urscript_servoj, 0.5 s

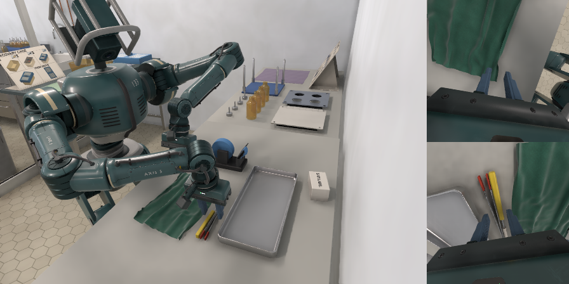R joints 83 19 -81 69 91 -87 -56, 547 -56 907, -5 19 -98, -96 -26 0, 37. L joints 112 29 -115 129 -88 54 23, 323 34 917, 6 -24 -97, -96 -27 0, 28. Torso joints 356. Base. Camera 933 -485 1440, -57 67 -48, 77 63 -5
servoj([1.4459, 0.3297, -1.4204, 1.2052, 1.5882, -1.5184, -0.9734]) # right
rq_move(168) # right
servoj([1.9623, 0.5030, -1.9984, 2.2554, -1.5416, 0.9496, 0.4031]) # left
rq_move(189) # left
set_torso([0.356])
set_base([0.000, 0.000, 0.0000])

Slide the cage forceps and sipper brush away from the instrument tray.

servoj([1.4247, 0.3288, -1.4260, 1.2019, 1.5744, -1.4998, -0.9790]) # right
rq_move(182) # right
